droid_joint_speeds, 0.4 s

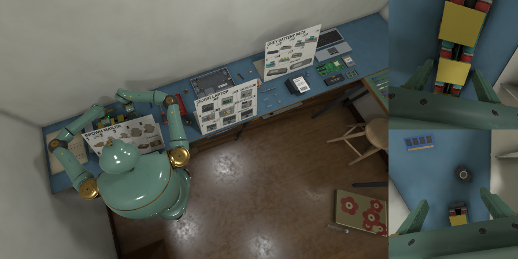R joints 110 15 -95 81 -117 107 121, 554 -43 107, 0 0 -100, -100 0 0, 95. L joints 108 30 -106 89 121 -91 -6, 561 149 26, 0 0 -100, -100 2 0, 72. Torso joints 226. Base. Camera -105 -274 1354, 29 -8 -95, -34 -94 -2

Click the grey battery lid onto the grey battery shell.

[0.00, 0.00, 0.00, 0.00, 0.00, 0.00, 0.00, 0.14, 0.03, -0.07, 0.01, -0.03, 0.05, -0.03, 0.05, 0.35, 0.000, 0.000, 0.000, 0.000]
